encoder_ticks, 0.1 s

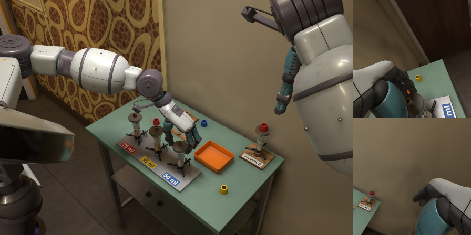R joints 114 36 -47 107 67 -116 55, 678 -142 544, 0 0 -100, 100 0 0, 119, tips 21 -13 152, 30 130 154, 6 130 155. L joints 125 64 -112 113 106 -43 -25, 639 216 153, -1 1 -100, -41 91 1, 46, tips 21 -25 153, 34 -92 155, 9 -91 154. Torso joints 479. Base. Camera 120 -386 934, 50 59 -63, 75 -66 -2
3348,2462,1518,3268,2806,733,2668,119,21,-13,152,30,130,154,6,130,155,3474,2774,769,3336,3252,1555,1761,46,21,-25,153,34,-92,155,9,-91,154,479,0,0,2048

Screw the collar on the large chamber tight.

3347,2462,1518,3268,2806,733,2668,119,21,-13,152,30,130,154,6,130,155,3419,2744,835,3264,3399,1441,1475,32,23,-54,146,32,-76,151,8,-78,150,479,0,0,2048
